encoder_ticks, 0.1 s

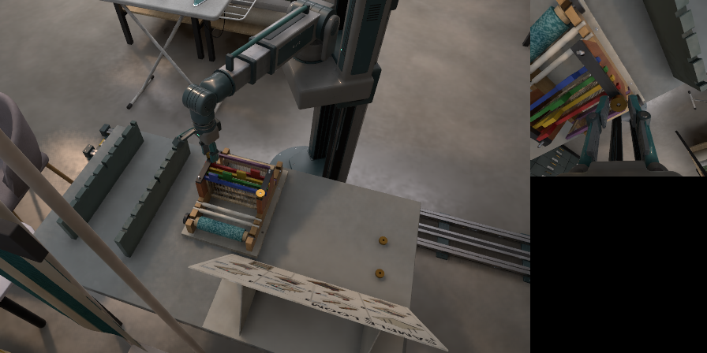R joints -42 96 70 70 0 -96 -167, 497 395 178, 0 0 -100, 47 -88 0, 31. Torso joints 704. Base. Camera 491 1188 1109, -13 -58 -81, -97 22 -1
1575,3139,70,70,2047,957,152,31,704,0,0,2048

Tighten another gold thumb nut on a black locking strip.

1575,3139,70,70,2047,957,365,0,704,0,0,2048
